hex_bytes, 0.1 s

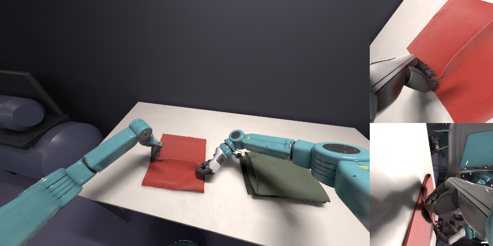R 76 558 292, -66 72 19, -41 -13 -90, 0, tips 11 40 124, 21 52 125, 4 56 126. L -151 558 348, -8 91 -40, -19 -41 -89, 0, tips 16 -40 124, 21 -54 125, 4 -55 125. Base. Head 0 42. Camera 1387, 0 67 74, 100 0 0

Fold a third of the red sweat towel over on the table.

8007F9808800800800FFF800800800800800800800800800800800800800800800FF3800800800800800800800800800800800800800800
